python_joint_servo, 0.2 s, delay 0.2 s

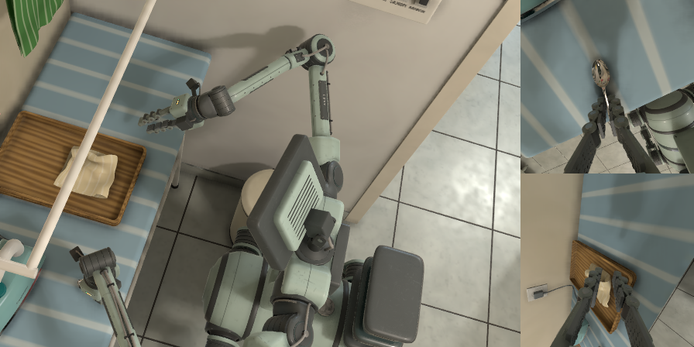R joints -42 111 64 128 -102 66 -29, 557 -239 971, 72 9 -69, -69 0 -72, 22. L joints 122 48 -112 103 111 -87 34, 524 211 871, 0 0 -100, -28 -96 0, 5. Torso joints 242. Camera 305 618 2393, -4 -49 -87, -96 -23 18
right.servo_j([-0.733, 1.945, 1.115, 2.236, -1.782, 1.151, -0.510])
right.gripper.move(0.022)
left.servo_j([2.124, 0.832, -1.962, 1.794, 1.933, -1.526, 0.601])
left.gripper.move(0.005)
torso.move(0.242)

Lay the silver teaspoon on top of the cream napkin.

right.servo_j([-0.681, 1.822, 1.087, 2.166, -1.723, 1.164, -0.717])
left.gripper.move(0.000)
